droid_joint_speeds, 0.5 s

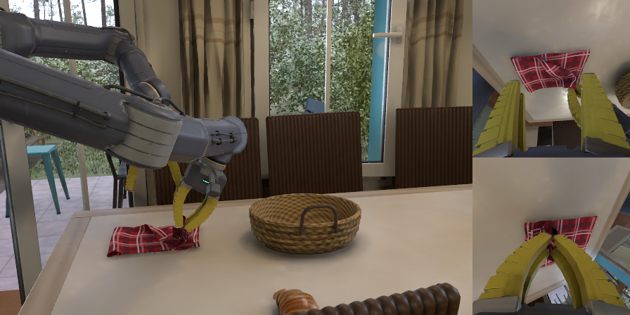R joints 66 -3 -90 63 -124 112 117, 495 116 819, -45 0 -89, -89 -3 45, 1. L joints 87 55 -116 126 -120 61 147, 430 219 883, 0 -29 -96, 100 3 -1, 100. Camera 503 -939 1225, 11 97 -22, 99 -12 -2

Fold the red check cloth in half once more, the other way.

[0.08, 0.17, 0.09, 0.81, -0.25, 0.07, 0.61, 0.99, -0.04, 0.21, 0.02, -0.13, 0.27, -0.12, -0.42, 0.09]
